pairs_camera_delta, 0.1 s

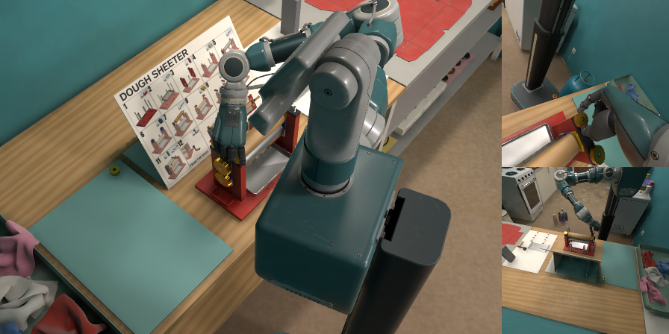R -31 -26 1305, 0 61 79, -10 79 -60, 7, tips 3 31 124, 27 61 126, 6 45 69, -10 41 62, -22 41 56. Base. Camera 1220, 0 -60 -80

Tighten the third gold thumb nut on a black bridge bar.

position x=+0 y=+0 z=+1 rotation rx=+0.0 ry=+0.0 rz=+0.1 grip=-7 thumb thumb_x=+12 thumb_y=+6 thumb_z=-2 index index_x=-8 index_y=-7 index_z=-3 middle middle_x=+0 middle_y=+0 middle_z=-1 ring ring_x=+0 ring_y=+0 ring_z=+0 little little_x=+0 little_y=+0 little_z=+0 | base forward=+0 left=+0 turn_left=+0.0
